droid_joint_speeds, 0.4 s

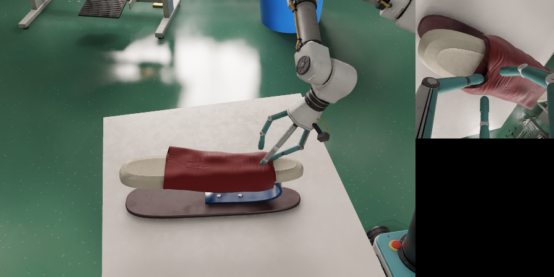R joints 121 24 -112 114 -106 75 -80, 559 -28 163, 52 -8 -85, 84 -11 53, 38, tips 0 -9 199, 29 16 198, -29 16 198. Torso joints 279. Base. Camera 824 988 1142, -8 -75 -66, -99 14 -5

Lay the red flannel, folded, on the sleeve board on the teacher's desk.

[0.00, 0.00, 0.00, 0.00, 0.00, 0.00, 0.00, 0.91, 0.000, 0.000, 0.000, -0.028, -0.015, -0.005, 0.028, -0.016, -0.006, 0.000, 0.000, 0.000, 0.000]
